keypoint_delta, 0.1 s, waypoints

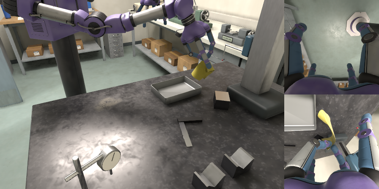R 301 345 885, 50 86 -11, 85 -51 -14, 0, tips 0 -12 176, 123 0 175, 1 8 174, -116 0 177. L 52 285 1430, 0 100 0, -39 0 -92, 195, tips 0 110 179, 110 0 179, 0 -110 179, -110 0 179. Camera 528, -1 53 85, 100 2 0

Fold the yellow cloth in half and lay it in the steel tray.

R500522496496501503503497496t500507496i507500495m499492495r500500500 L500500500
